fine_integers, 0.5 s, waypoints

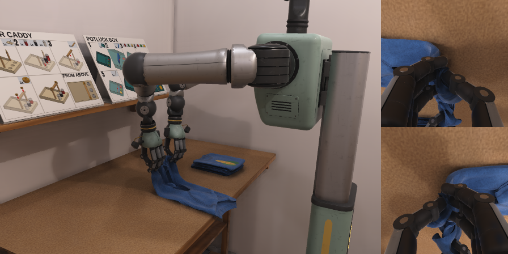R 529 -69 906, -3 11 -99, -99 14 5, 0, tips 0 -5 143, 23 4 145, 0 12 148, -23 5 145. L 541 67 907, -6 -10 -99, 99 -14 -5, 1, tips 0 5 143, 23 -5 144, 0 -14 148, -23 -5 145. Base. Camera -178 1139 1363, 45 -86 -22, -88 -47 4
52885,-6896,90624,-20229,23393,1573,18,0,-549,14271,2303,419,14492,0,1240,14786,-2303,536,14506,54062,6707,90705,23436,20335,-1758,92,0,471,14290,2303,-457,14450,0,-1391,14798,-2303,-491,14484,0,0,0

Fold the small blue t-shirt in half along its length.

49449,-6325,92764,-20034,23249,1051,0,0,-57,14064,2303,375,14481,0,332,14462,-2303,381,14436,50509,7104,92770,23246,20138,-1328,8,0,-40,14065,2303,-446,14454,0,-401,14408,-2303,-453,14477,2,1,0
